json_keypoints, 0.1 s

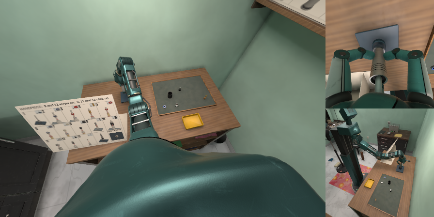R 668 23 904, 0 -1 -100, -74 -67 1, 23, tips 0 -22 136, 16 9 135, -16 10 135. Base. Camera 98 -24 1493, 48 -19 -86, -36 -93 0
{"arm": {"points": [667.8, 24.1, 1023.9, 683.4, 37.4, 903.8, 652.0, 8.8, 904.0], "thumb": [0.0, -21.5, 136.2], "index": [15.7, 9.0, 135.3], "middle": [-16.5, 9.5, 135.3]}, "base": [0.0, 0.0, 0.000]}

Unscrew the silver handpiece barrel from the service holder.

{"arm": {"points": [668.4, 23.5, 1024.6, 672.9, 36.7, 904.6, 663.3, 10.6, 904.6], "thumb": [0.0, -9.1, 128.7], "index": [2.7, 1.5, 125.3], "middle": [-3.0, 1.0, 125.3]}, "base": [0.0, 0.1, 0.000]}
